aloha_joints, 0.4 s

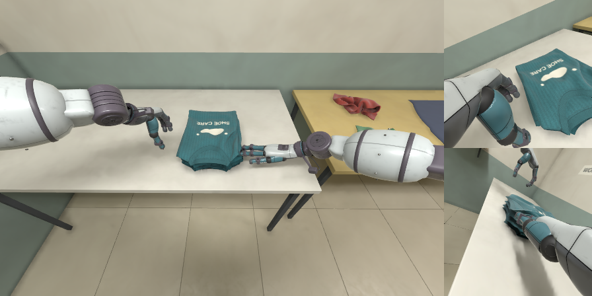R joints 94 61 -104 102 131 -24 -67, 632 -190 817, 5 27 -96, 37 89 27, 35, tips 73 128 92, 38 178 120, 6 189 126. L joints 119 65 -112 120 55 -49 74, 667 231 977, -3 -20 -98, -100 2 3, 79, tips 21 -8 153, 30 -108 154, 5 -108 154. Torso joints 488. Base. Head 0 49. Camera 189 0 1450, 66 0 -75, 0 -100 0
[2.083, 1.132, -1.958, 2.103, 0.956, -0.855, 1.286, 0.67, 0.021, -0.008, 0.153, 0.030, -0.108, 0.154, 0.005, -0.108, 0.154, 1.642, 1.071, -1.817, 1.783, 2.291, -0.413, -1.171, 0.30, 0.073, 0.128, 0.092, 0.038, 0.178, 0.120, 0.006, 0.189, 0.126, 0.488, 0.000, 0.000, 0.000, 0.001, 0.851]

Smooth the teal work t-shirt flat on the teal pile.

[2.083, 1.132, -1.958, 2.103, 0.955, -0.855, 1.287, 0.67, 0.021, -0.008, 0.153, 0.030, -0.108, 0.154, 0.005, -0.108, 0.154, 1.609, 1.104, -1.764, 1.756, 2.321, -0.471, -1.222, 0.30, 0.073, 0.128, 0.092, 0.038, 0.177, 0.120, 0.006, 0.189, 0.126, 0.488, 0.000, 0.000, 0.000, -0.001, 0.851]
